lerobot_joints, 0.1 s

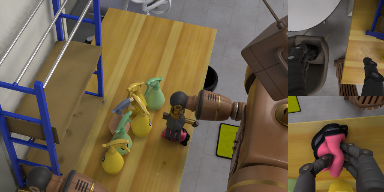R joints -11 20 103 19 -91 -86, 377 -343 25, 0 0 -100, 0 100 0, 12, tips 0 -13 143, 23 13 145, 0 17 147, -23 12 145. L joints 49 0 55 0 -104 90, 698 237 223, 0 0 -100, 0 -100 0, 126, tips 0 76 145, 23 -74 147, 0 -74 147, -23 -74 147. Torso joints 855. Camera 278 818 1640, 13 -63 -76, -97 -25 4
{"right_j1.pos": -11.2, "right_j2.pos": 19.9, "right_j3.pos": 103.0, "right_j4.pos": 19.5, "right_j5.pos": -91.1, "right_j6.pos": -85.5, "right_grip.pos": 10, "right_thumb_x.pos": 0.0, "right_thumb_y.pos": -12.5, "right_thumb_z.pos": 142.8, "right_index_x.pos": 23.0, "right_index_y.pos": 13.2, "right_index_z.pos": 145.5, "right_middle_x.pos": 0.0, "right_middle_y.pos": 17.5, "right_middle_z.pos": 146.8, "right_ring_x.pos": -23.0, "right_ring_y.pos": 11.7, "right_ring_z.pos": 145.1, "left_j1.pos": 48.6, "left_j2.pos": 0.0, "left_j3.pos": 55.4, "left_j4.pos": 0.0, "left_j5.pos": -104.0, "left_j6.pos": 90.0, "left_grip.pos": 100, "left_thumb_x.pos": 0.0, "left_thumb_y.pos": 75.8, "left_thumb_z.pos": 144.9, "left_index_x.pos": 23.0, "left_index_y.pos": -74.1, "left_index_z.pos": 146.5, "left_middle_x.pos": 0.0, "left_middle_y.pos": -74.1, "left_middle_z.pos": 146.5, "left_ring_x.pos": -23.0, "left_ring_y.pos": -74.1, "left_ring_z.pos": 146.5, "t1.pos": 855.0}

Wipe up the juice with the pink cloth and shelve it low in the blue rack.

{"right_j1.pos": -11.4, "right_j2.pos": 22.3, "right_j3.pos": 102.2, "right_j4.pos": 21.6, "right_j5.pos": -90.0, "right_j6.pos": -85.3, "right_grip.pos": 0, "right_thumb_x.pos": 0.0, "right_thumb_y.pos": 4.3, "right_thumb_z.pos": 134.7, "right_index_x.pos": 23.0, "right_index_y.pos": 5.2, "right_index_z.pos": 142.2, "right_middle_x.pos": 0.0, "right_middle_y.pos": 3.9, "right_middle_z.pos": 142.5, "right_ring_x.pos": -23.0, "right_ring_y.pos": 4.5, "right_ring_z.pos": 142.2, "left_j1.pos": 48.6, "left_j2.pos": -0.1, "left_j3.pos": 55.3, "left_j4.pos": -0.1, "left_j5.pos": -104.0, "left_j6.pos": 90.0, "left_grip.pos": 100, "left_thumb_x.pos": 0.0, "left_thumb_y.pos": 75.8, "left_thumb_z.pos": 144.8, "left_index_x.pos": 23.0, "left_index_y.pos": -74.1, "left_index_z.pos": 146.5, "left_middle_x.pos": 0.0, "left_middle_y.pos": -74.1, "left_middle_z.pos": 146.5, "left_ring_x.pos": -23.0, "left_ring_y.pos": -74.1, "left_ring_z.pos": 146.5, "t1.pos": 854.9}
